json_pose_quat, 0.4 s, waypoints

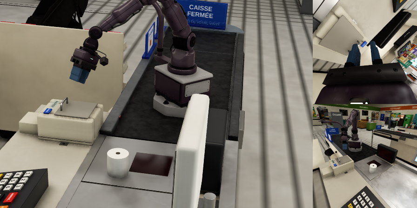R 527 37 253, 48 12 -87, 81 31 49, 29. Camera 1360 1662 987, -54 -73 -42, -82 58 4
{"arm": {"position": [0.527, 0.037, 0.253], "rotation": [0.169, 0.555, 0.791, 0.193], "gripper": 0.029}}

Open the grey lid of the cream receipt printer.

{"arm": {"position": [0.558, -0.014, 0.212], "rotation": [0.154, 0.803, 0.521, 0.247]}}
